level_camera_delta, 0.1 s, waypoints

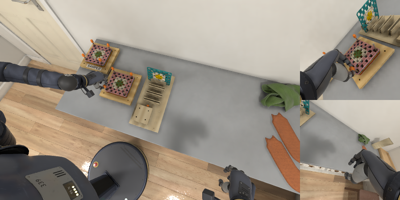R 252 597 -89, 0 100 0, 58 0 82, 15, tips 15 26 124, 15 68 126, 6 43 74, -10 40 66, -22 39 59. L -299 692 355, 2 100 3, -59 3 -81, 4, tips 15 -33 124, 16 -59 125, 7 -45 63, -10 -43 56, -22 -42 51. Base. Camera 794, -5 93 35, 100 5 0

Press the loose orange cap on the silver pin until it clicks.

R500499500500500500501t500500500i500500500m500500500r500500499l500500500 L500498500500500500502t500501500i499497500m500501501r500500501l500500500 B501500500
